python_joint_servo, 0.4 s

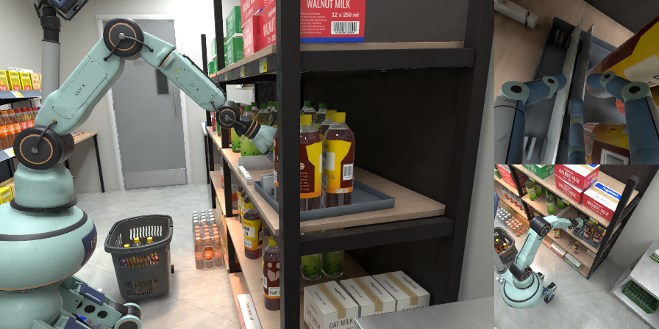R joints 5 26 99 14 -10 79, 687 -75 981, 81 -12 -58, -15 -99 0, 28, tips 0 -22 147, 19 11 147, -19 11 147. Torso joints 221. Base. Camera 292 -1009 1204, 24 94 -24, 97 -26 -4
arm.servo_j([0.088, 0.457, 1.728, 0.252, -0.173, 1.371])
arm.gripper.move(0.028)
arm.move_thumb(0.000, -0.022, 0.147)
arm.move_index(0.019, 0.011, 0.147)
arm.move_middle(-0.019, 0.011, 0.147)
torso.move(0.221)
base.move(0.000, 0.000, 0.000)

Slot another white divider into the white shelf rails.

arm.servo_j([0.092, 0.516, 1.681, 0.218, -0.184, 1.404])
